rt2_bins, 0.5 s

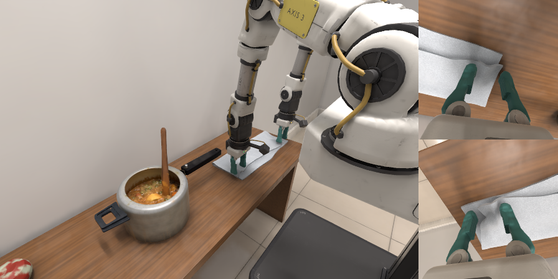R 370 -279 36, 0 5 -100, 1 100 5, 36. L 387 22 39, 0 -5 -100, 1 100 -5, 36. Camera 54 533 488, 59 -64 -49, -74 -67 -1

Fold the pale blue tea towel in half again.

0 136 163 150 125 128 128 128 106 172 185 137 126 89 110
